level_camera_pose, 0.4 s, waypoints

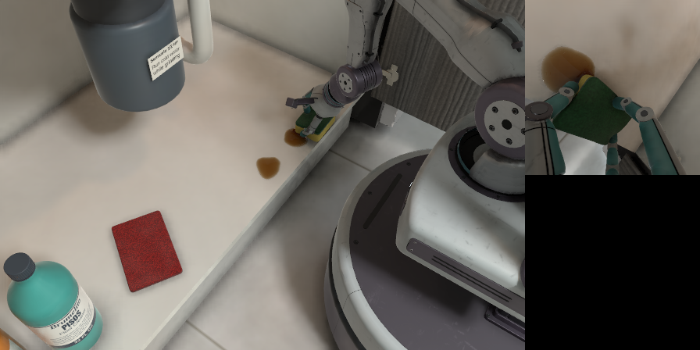R 117 754 773, -29 85 45, 30 -36 88, 63, tips 0 -53 123, 6 4 124, -47 27 123. Camera 789, 0 79 62, 100 -1 0
R529688443471585545530464588063t500500500i500500500m500500500

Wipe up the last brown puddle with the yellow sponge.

R517689432465585539516464592048t500502500i499499500m503498501
